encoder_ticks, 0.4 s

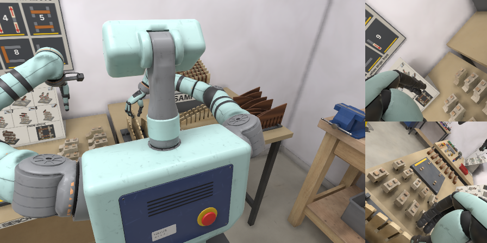R joints 84 38 -57 66 132 -87 -24, 582 -54 136, -1 0 -100, 1 100 0, 14, tips 13 26 104, 18 52 105, 3 53 105. L joints 82 66 -43 110 105 -114 94, 537 203 263, 0 0 -100, -100 0 0, 81, tips 13 10 103, 18 -89 104, 3 -89 105. Torso joints 230. Base. Camera -317 132 658, 77 -36 -52, -40 -92 4
3001,2485,1405,2802,3546,1058,1776,14,13,26,104,18,52,105,3,53,105,2979,2793,1562,3296,3242,756,3122,81,13,10,103,18,-89,104,3,-89,105,230,0,0,2048

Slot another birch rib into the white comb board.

2999,2488,1406,2805,3547,1058,1775,13,13,26,104,18,52,105,3,52,105,2979,2793,1562,3296,3242,756,3122,81,13,10,103,18,-89,104,3,-89,105,230,0,0,2048
